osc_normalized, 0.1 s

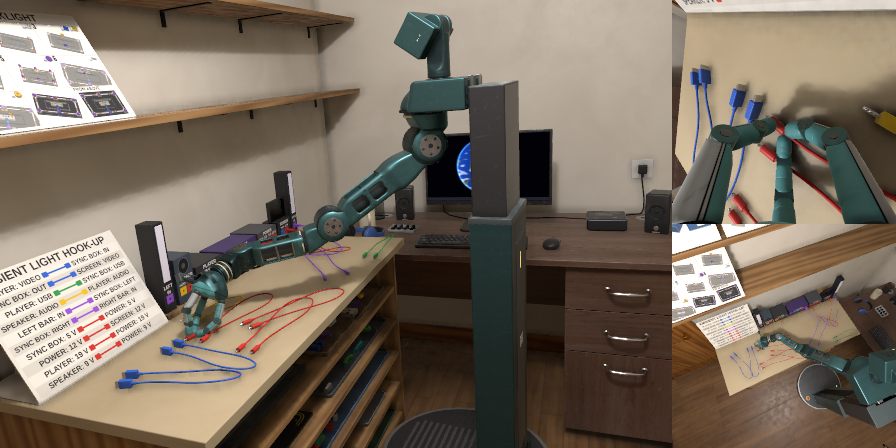R 553 506 835, 11 60 -80, -14 -78 -61, 10, tips 0 -20 153, 9 5 150, -9 5 150. Base. Camera -419 1508 1426, 45 -86 -25, -89 -45 -9

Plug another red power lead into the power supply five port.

[0.000, 0.000, 0.000, 0.000, 0.000, 0.000, 0.99, 0.000, 0.000, 0.000, 0.000, 0.000, 0.000, 0.000, 0.000, 0.000, 0.000, 0.000, 0.000]
